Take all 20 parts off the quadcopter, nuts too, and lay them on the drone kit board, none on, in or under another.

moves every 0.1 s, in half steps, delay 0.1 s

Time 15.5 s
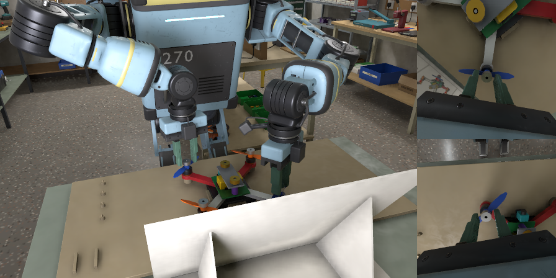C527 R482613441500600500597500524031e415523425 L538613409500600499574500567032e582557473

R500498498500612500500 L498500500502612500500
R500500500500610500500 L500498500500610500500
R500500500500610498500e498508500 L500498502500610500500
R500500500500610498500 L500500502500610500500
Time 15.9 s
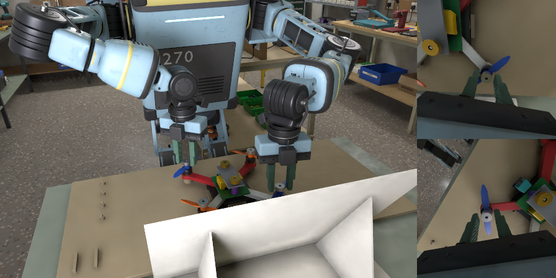C527 R482613441500600500582500443031e414525425 L537613410500600500599499489032e583554472

R500500498500610500500 L500500500500610500500e503484497
R500500500500610500500 L500500500500610500500
R500500500500610500500e498508500 L500498500500610500500
R500500500500610500500 L500502502502610500500
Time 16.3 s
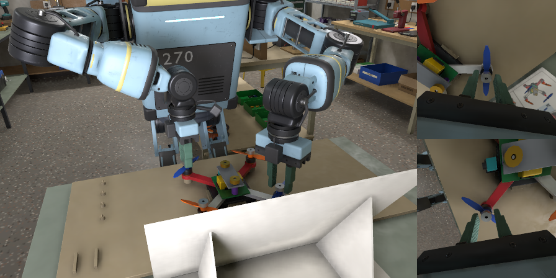C527 R482613441500600500513500401031e413527425 L537613410500600500559500419032e584552471

R500498500500612500500 L502500500500610500500
R500500500500610500500e496510499 L500502500500610500500
R500502500500610500500 L500500500500610500500e501486496
R500502500500610500500 L500500500500610500500
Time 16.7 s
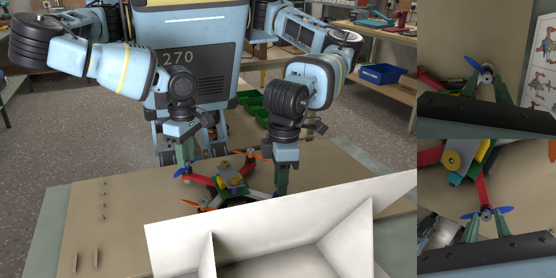C527 R482613441500600500435500424031e412529425 L537613410500600500479500402032e584550471

R500500500500610500500 L501498498500610500500
R500502500500610500500e496510501 L500500500500610500500
R500500500498610500500 L500498500500610500500
R500498500500610500500 L500498500500610500500
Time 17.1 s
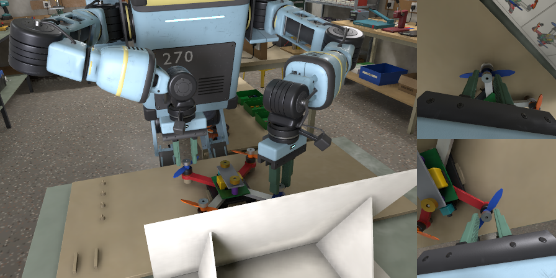C527 R482613441500600500400500497031e411532425 L538613410500600500414500450032e584548471

R500500500500610500500e496512499 L500502500500610500500e501490498
R500500500500610500500 L500500500500610500500
R500500500500602500500 L500500500500604500500
R500500500500564500500 L500500500500564500500
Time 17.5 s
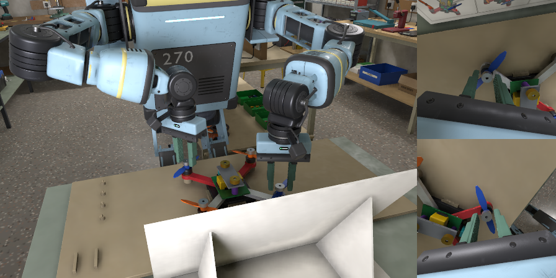C527 R482613441500600500430500571031e410535425 L538613410500600500404500529032e584547470

L500500500500522500500
R500502500500504500500
hold
R500500500
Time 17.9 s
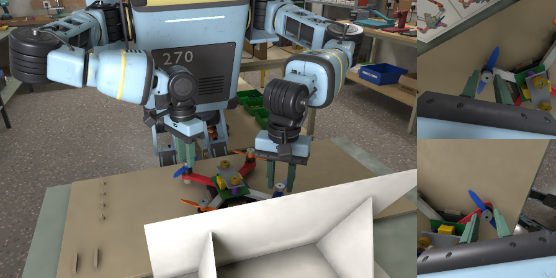C527 R482613441500600500437500578031e409536425 L538613410500600500408500538032e584547470

R500500500500496500479 L500500500500498500479
R500500500500488500500e504490499 L500500500500488500500
R500500502500472500500 L500500500500472500500
R502498500500438500500 L500500500500438500500e500498500
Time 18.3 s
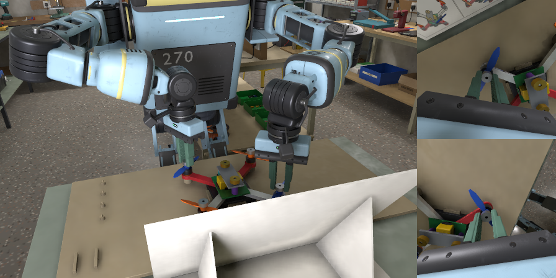C527 R482613441500600500429500571020e410534425 L538613410500600500404500528020e584547470

R502498500500406500500 L502498500500406500500
R501498498500392500500 L502500500500392500500
R501498498500390500500e506484499 L502500500500390500500
R500498500500390500500 L502500500500390500500
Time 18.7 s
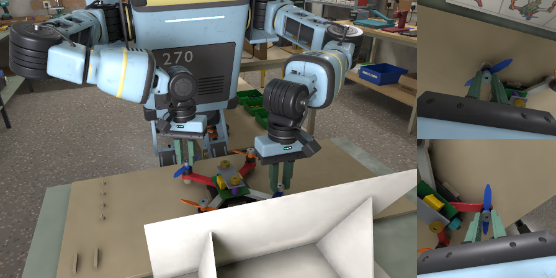C527 R482613441500600500400500502020e411532425 L537613410500600500411500454020e584548471

R500498500500390500500 L502500500500390500500e500502502
R500500500500390500500 L502498500500388500500
R500500500500390500500e504484499 L501498498500388498500
R500500498500388500500 L501500498500390498500
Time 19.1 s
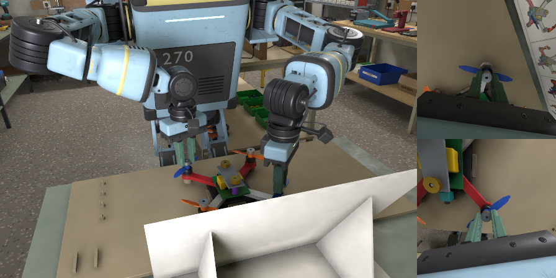C527 R482613441500600500431500428020e412529425 L537613410500600500475500403020e584550471

R498498499500388500500 L501500498500390500500e500506502
R498500500500390500500 L501498498500388500500
R500500500500390500500e506486500 L501498498500388500500
R500500500500390500500 L501498498500390500500
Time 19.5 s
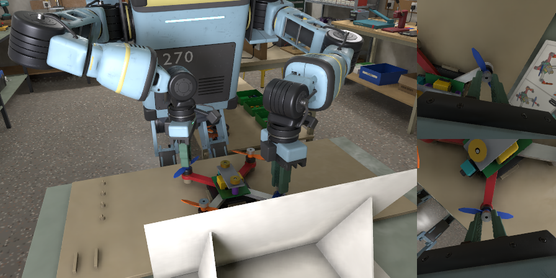C527 R482613441500600500508500400020e413527425 L537613410500600500555500417020e583551471

R500498500500390500500 L501498498500390500500
R498498500500390500500e506488500 L502498500500390500500e500506502
R499500502500390500500 L500498500500390500500
R500498502500388500500 L500498500500390500500
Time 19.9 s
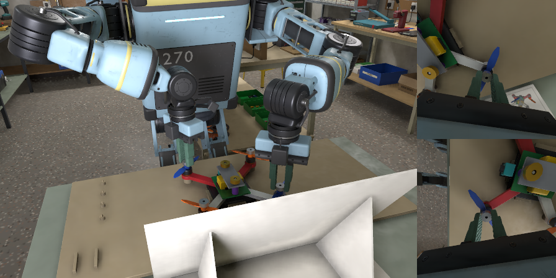C527 R482613441500600500579500439020e414525425 L538613410500600500599500485020e583554472

R500498502500388500500e506488500 L500498500500390500500
R500498500500390500500 L500500500500390500500
R500498500500390500500 L500500500500390500500e499508502
R500498500500390500500 L500500500500388500500
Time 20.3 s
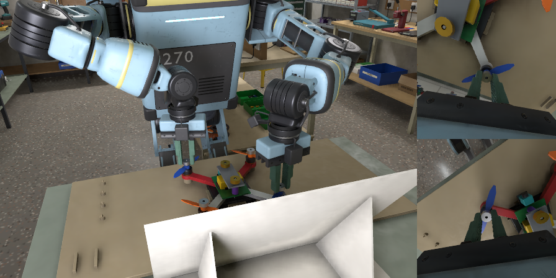C527 R482613441500600500598500518020e415523425 L538613410500600500578500563020e583556472

R500498500500388500500e509488502 L498500500500388500500
R502498500500388500500 L498500500500390500500
R502498501500390500500 L498500500500390500500
R502498501500390500500e506492500 L498500500500390500500e496514501
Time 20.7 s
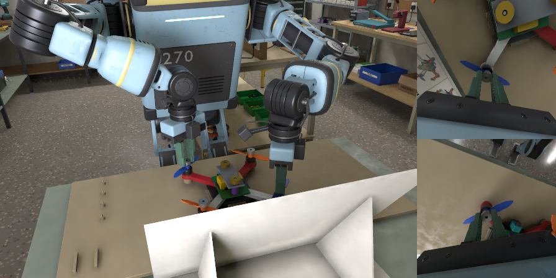C527 R482613441500600500552500585020e416521425 L538613409500600500505500600020e581560473

R502498500500398500515 L498500500500400500514
R501498498500448500511 L498500500500448500512
R500500498500506500500 L498500499500504500500
R498502500500558500500 L500502500500558500500
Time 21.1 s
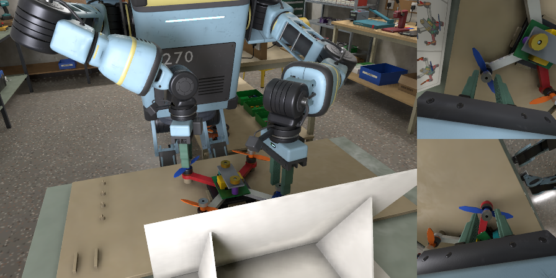C527 R482613441500600500515500599031e416520425 L537613409500600500466500594032e581561473

R500502500500594500500e500504500 L500502502500594500500
R500500500500608500500 L502500501500608500500
R500498500500610500500 L502498500500610500500e507480496
R498500500500610500500 L500498500500610500500
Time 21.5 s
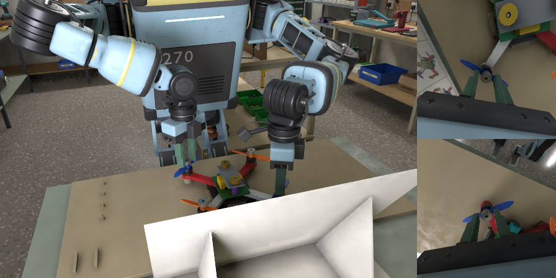C527 R482613441500600500580500561031e416522425 L538613410501600500541500591032e582558473

R498500500498610500500e496506499 L500498500500610500500
R500500500500610500500 L500500500500610500500
R502500500500612500500e496506499 L502500500500612500500
R500500500500612500500 L500502500502610500500
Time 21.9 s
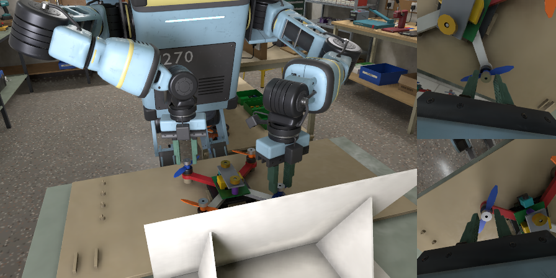C527 R482613441500600500598500481031e415523425 L538613410500600499595500531032e583555472

R500498500500610500500 L498498499500610500500e501482496
R500500498500610500500 L498498499500612500500
R500500498500610500500e498506500 L500498500500610500500
R498502500500610500500 L502502500500610500500
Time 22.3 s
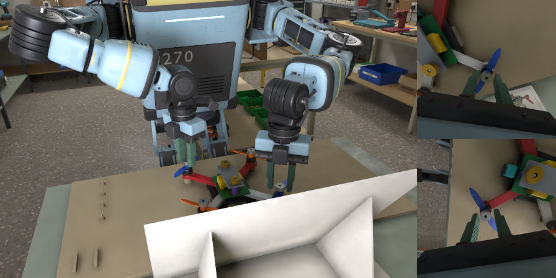C527 R482613441500600500552501414031e414525425 L537613410500600500587500450032e583553471

R500500500498610500500 L502498500500610500500
R500502502498610500500 L500500500500610500500e501486496
R500500502500610498500e496508501 L498502500500610500500
R500500500500610498500 L500500500500610498500
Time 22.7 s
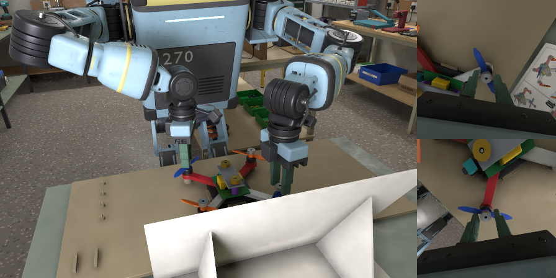C527 R482613441500600500472500404031e413528425 L537613410500600500521500402032e584550471

R500500500500610500500 L500500500500610500500
R500502502500612500500e498510499 L500502500500612500500
R500500500500610500500 L500500500500610500500
R500498500500610500500 L500498500500610500500e501488498
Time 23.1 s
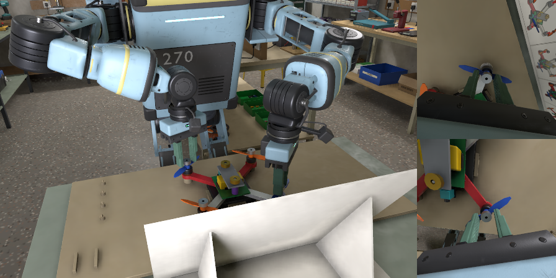C527 R482613441500600500410500457031e412530425 L538613410500600500441500419032e584549471

R500498498500610500500 L500496500500610500500
R500500500500610500500e496510501 L500500502500610500500
R500500500500610500500 L500502502500610500500
R500498500500610500500 L500500500500610500500
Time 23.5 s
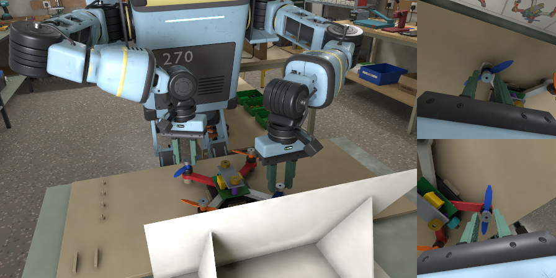C527 R482613441500600500408500539031e410533425 L538613410500600500401500490032e584547470

R499502502500602500500e496510501 L500502500500602500500e500492498
R500502500500564500500 L500500498500564500500
R502500500500522500500
L500500500500504500500
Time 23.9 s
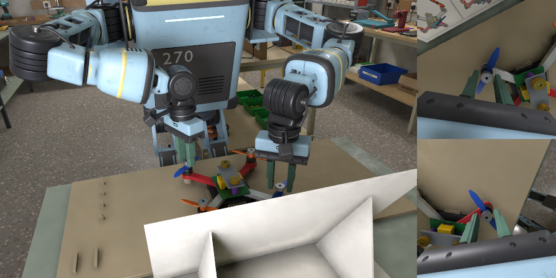C527 R482613441500600500437500578031e410534425 L538613410500600500407500538032e584546470

R500500500500500500500
hold
R500500500500498500479 L500500500500496500479
R500500500500488500500 L500500502500488500500
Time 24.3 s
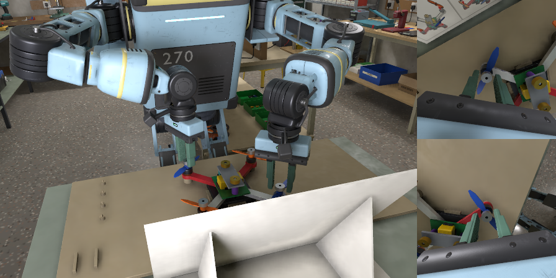C527 R482613441500600500437500578028e410534425 L538613410500600500407500537025e584546470

R500500500500472500500 L500500502500472500500
R500500500500438500500 L502500501500438500500
R500500500500406500500e504486499 L502500501500406500500
R500500500500392500500 L502500500500392500500
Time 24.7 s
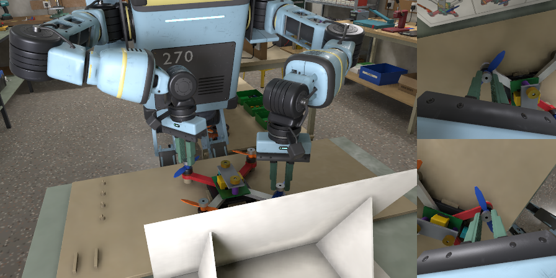C527 R482613441500600500410500543020e410533425 L538613410500600500400500494020e584547471

R500500500500390500500 L500502500500390500500e500504500
R499500502500390500500 L500500500500390500500
R499500502500390500500e504484499 L500500500500390500500
R499500502500388502500 L500500500500388500500
